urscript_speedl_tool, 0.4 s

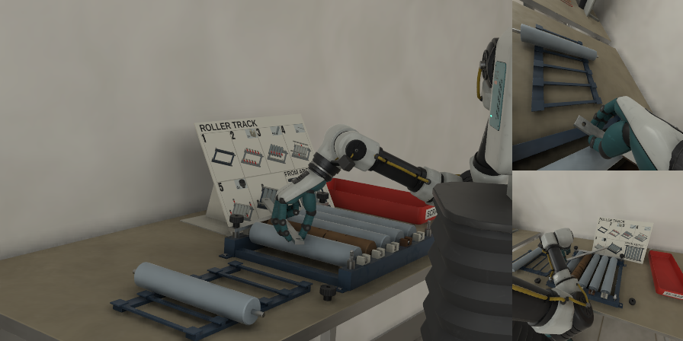R 106 450 1602, 5 100 1, -99 5 -16, 14, tips 15 32 124, 24 62 125, 7 62 125, -10 40 59, -21 40 54. Base. Camera 532, 1 19 98, 100 -5 0

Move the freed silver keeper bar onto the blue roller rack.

speedl(in_tool([0.018, 0.043, -0.001, -0.04, 0.00, 0.26]), a=5)
rq_move(255)
set_thumb([0.000, 0.000, 0.000])
set_index([0.000, 0.000, 0.000])
set_middle([0.000, 0.000, 0.000])
set_ring([-0.001, 0.002, -0.004])
set_little([0.000, 0.002, -0.002])
set_base([0.000, 0.000, 0.000])
